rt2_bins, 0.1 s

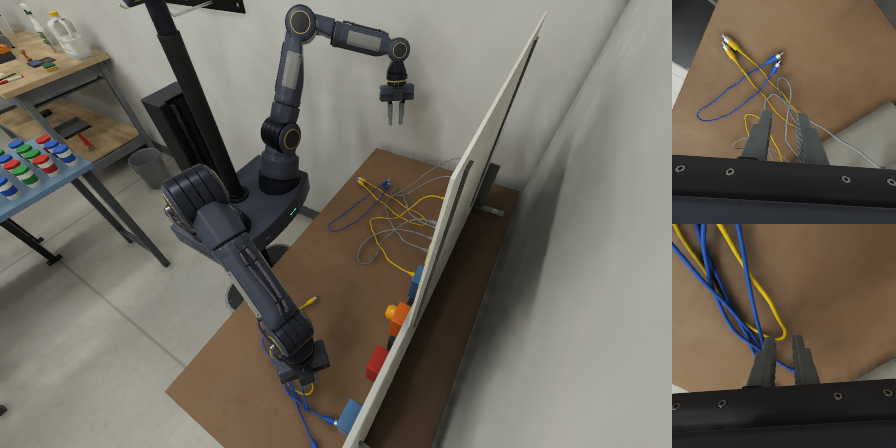R 554 -365 857, 11 -10 -99, 64 77 0, 16. L 379 464 1057, 17 -25 -95, 83 55 0, 25. Base. Camera 753 -469 1652, -39 53 -76, 85 53 -6

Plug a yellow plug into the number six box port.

0 127 128 123 128 128 128 219 128 128 128 128 128 128 198 128 128 128
